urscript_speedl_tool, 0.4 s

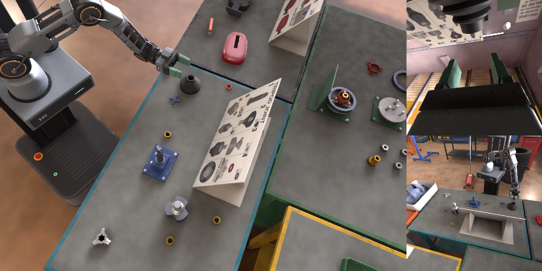R 8 1037 808, 88 -7 -46, 46 -1 89, 62. Base. Camera 1150, 8 90 44, 100 -9 0

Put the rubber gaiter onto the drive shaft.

speedl(in_tool([0.004, 0.005, -0.003, -0.03, 0.00, -0.03]), a=5)
rq_move(87)
set_base([0.000, 0.000, 0.000])
